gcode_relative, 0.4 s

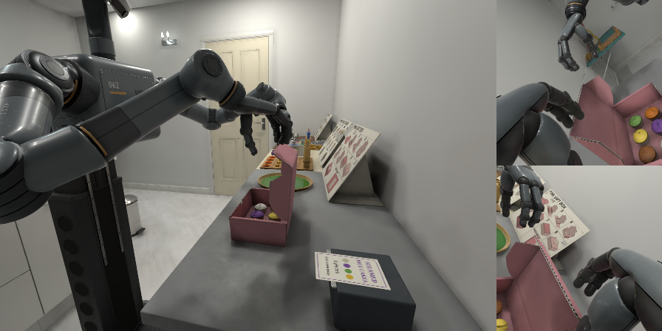R 552 -63 272, 20 20 -96, 75 60 28, 59, tips 17 9 124, 27 84 125, 6 84 125, -16 84 121. L 563 197 240, 18 -34 -92, -19 91 -37, 68, tips 16 -4 124, 27 -89 125, 6 -89 125, -13 -40 67. Base. Camera 638 -622 362, -23 94 -25, 97 23 -2

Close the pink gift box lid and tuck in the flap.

T1 G91 G1 X20.5 Y-15.2 Z-0.2 A-1.0 B-2.7 C14.9 S70.4
T1 M100 (thumb) -0.1 -3.6 0.1
T1 M100 (index) 0.4 4.2 0.1
T1 M100 (middle) 0.0 4.7 0.0
T1 M100 (ring) -0.4 4.3 0.1
T2 G91 G1 X22.2 Y-32.3 Z12.9 A-2.1 B-1.0 C10.1 S67.6
